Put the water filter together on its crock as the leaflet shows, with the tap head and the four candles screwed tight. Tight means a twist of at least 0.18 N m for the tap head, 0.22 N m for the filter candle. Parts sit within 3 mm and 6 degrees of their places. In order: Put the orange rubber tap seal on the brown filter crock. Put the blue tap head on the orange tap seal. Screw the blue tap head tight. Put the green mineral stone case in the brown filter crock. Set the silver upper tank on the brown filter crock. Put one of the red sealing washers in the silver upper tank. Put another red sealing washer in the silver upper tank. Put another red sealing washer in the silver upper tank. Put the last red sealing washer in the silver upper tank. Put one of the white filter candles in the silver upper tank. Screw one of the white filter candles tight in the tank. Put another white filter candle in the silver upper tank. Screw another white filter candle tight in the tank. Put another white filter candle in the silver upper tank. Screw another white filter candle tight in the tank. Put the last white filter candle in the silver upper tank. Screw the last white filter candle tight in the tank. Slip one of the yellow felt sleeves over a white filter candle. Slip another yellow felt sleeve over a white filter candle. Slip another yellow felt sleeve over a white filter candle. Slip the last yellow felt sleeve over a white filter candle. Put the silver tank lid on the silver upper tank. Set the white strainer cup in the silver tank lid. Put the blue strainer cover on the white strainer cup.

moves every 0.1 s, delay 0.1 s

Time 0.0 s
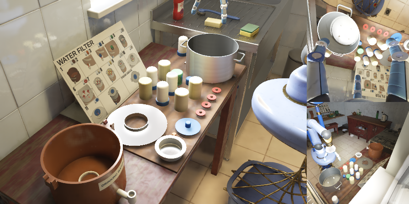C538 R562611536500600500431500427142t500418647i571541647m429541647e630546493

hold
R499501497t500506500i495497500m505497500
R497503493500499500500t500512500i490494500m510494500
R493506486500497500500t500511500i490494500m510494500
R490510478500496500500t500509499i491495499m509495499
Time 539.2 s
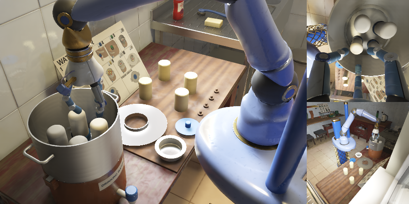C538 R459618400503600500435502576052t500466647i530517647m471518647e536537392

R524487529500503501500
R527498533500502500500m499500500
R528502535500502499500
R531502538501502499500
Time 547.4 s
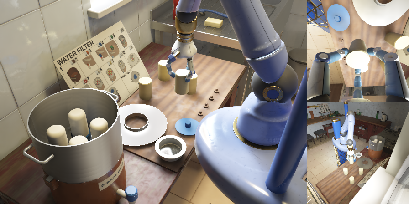C538 R528652490500600500455500589052t500466646i529517647m470517646e539537429

R488459486499498499500
R488459485499498500500
R487460483500497500500i488495496
R485461480500497500500
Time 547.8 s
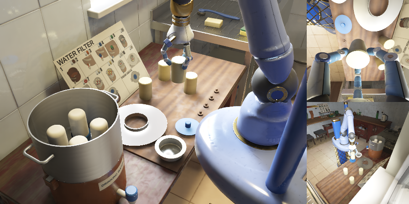C538 R523635484500600500452500588052t500466646i529517647m470517646e549530420

R483464479499497499500
R480466477499497499500
R476470473499497500500
R474473470499497500500
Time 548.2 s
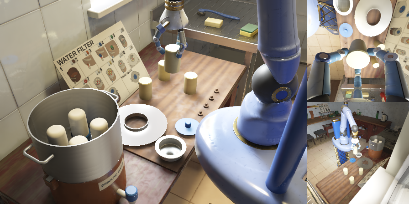C538 R516618474501600500448500586052t500466646i529517646m470517646e562526415

R472475467499497500500
R472478464500497500500
R473481463500497500500
R474483465499497500500
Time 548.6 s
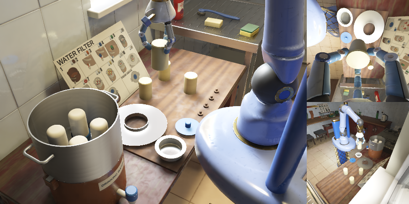C538 R504607460501600501444500583052t500466646i529517646m470517646e567525413

R475485467499497500500
R475487467499497500500
R475488467499497500500
R473490466500497500500
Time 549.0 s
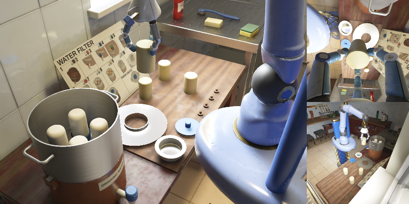C538 R493600445501600500441500581052t500466646i529517646m470517646e565525410

R471493466500497500500
R471495465500497500500e479505486
R472498463499497500500
R471500462500497500500
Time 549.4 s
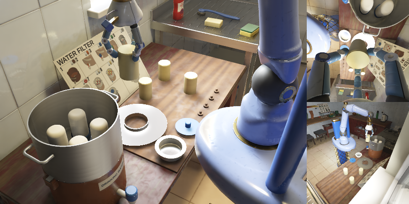C538 R481597429502600501437500578052t500466646i529517646m470517646e558526406

R471501464500497500500
R472502465
R474502465500498500500
R478506468500497500500
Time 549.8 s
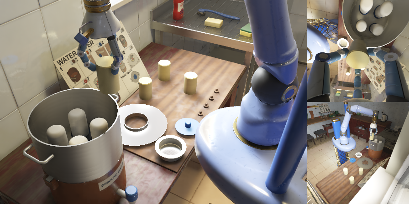C538 R469597413502600501434501575052t500466646i529517646m470517646e548530399

R482514474
R489521484499498500500
R497524495
R502523501500499501500m513495496
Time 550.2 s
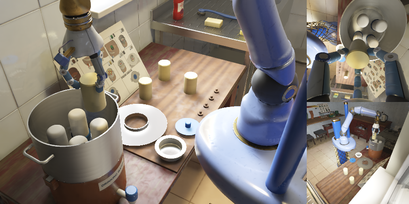C538 R461603401503600501432501573052t500466646i529517646m470517646e540534394

R502519501
R501514500
R500510500
R500507500e499501496
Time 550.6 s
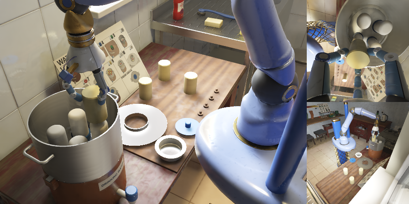C538 R461612402503600501431501573052t500467646i529517646m470517646e540534394

R501505500
R501503499
hold
hold
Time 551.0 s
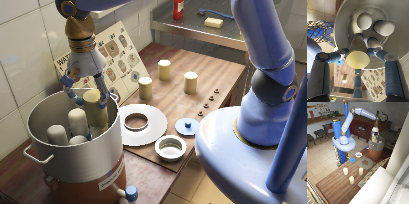C538 R462614401502600501431501572052t500467646i529517646m470517646e539535393

hold
R500500500
R500502499
R500504498
R501507499
R501508499
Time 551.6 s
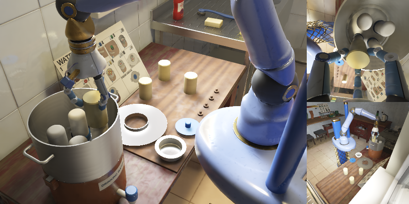C538 R461615401502600501431501573052t500467646i529517646m470517646e539535393

R500509499
R500509500
R500511500
R500513500
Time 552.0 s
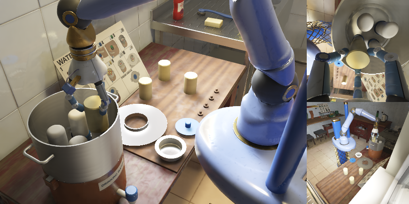C538 R462619401502600501431501572052t500467646i529517646m470517646e538535392

R500515501
R500515501
R501516501
R501516500
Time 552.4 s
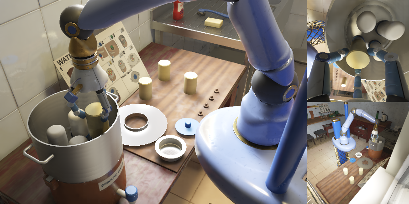C538 R462626401503600501431501573052t500467646i529517646m470517646e536537392

R501516500
R500514500
R500512500
R500509500t500508497i487495497
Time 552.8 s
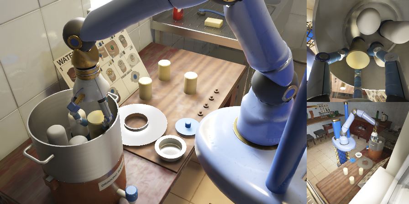C538 R462633401503600501431501573052t500467646i529517646m470517646e534538391

R501505500
R501503500
hold
R500501500
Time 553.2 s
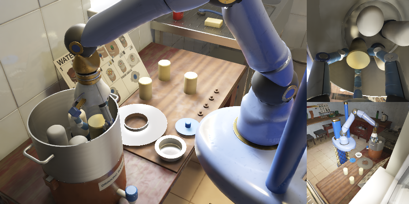C538 R462636401502600501431501573052t500467646i529518647m471518646e534538391

hold
hold
hold
R501501500
hold
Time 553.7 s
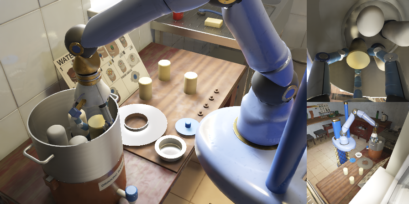C538 R462636401502600501431501573052t500467646i529518647m470518646e534539391

R501502500
R500502499
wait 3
Rt500504499i494497498m507497498
R500501500t500499500i499500500m501500500
Ri501500500m499500500
Rt500498500i501501500m499501500
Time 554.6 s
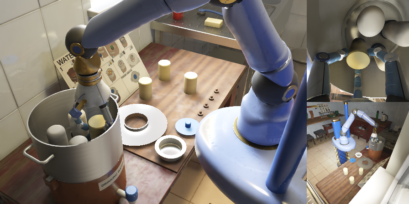C538 R462636401502600501431500573054t500466646i529519647m469518647e534539391

Rt500498500i502501500m499501500
Rt500498500i502501500m499501500
Rm499501500
hold
R501498500t500499500i502500500
R500496500
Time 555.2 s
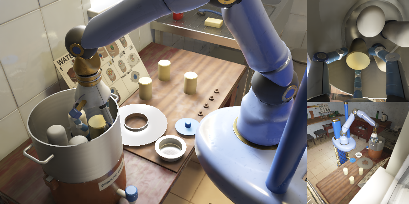C538 R462636401502600501431501572059t500464646i532520647m467520647e533539391

R500492501t500498501
R499488501
R498481500
R497475500500501500500
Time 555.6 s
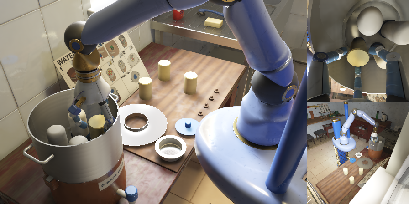C538 R462633401502600501431501573061t500462647i533520647m467520647e535538391

R495468499499502500500
R492461499499504501500e505497500
R497464507499505501500
R508474519500506501500
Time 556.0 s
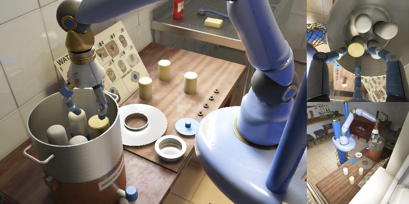C538 R460619401501600500434501575061t500461647i533520647m467520647e537536392

R517485530500507500500
R524494536500506500500
R526499537500505500500
R527501538500506499500
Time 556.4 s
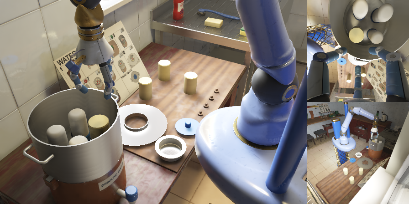C538 R466612412500600500441500580061t500461647i533520647m467520647e544532397

R526501538500506499500
R526500538500505499500
R526500538501505500500
R525502539501506500500
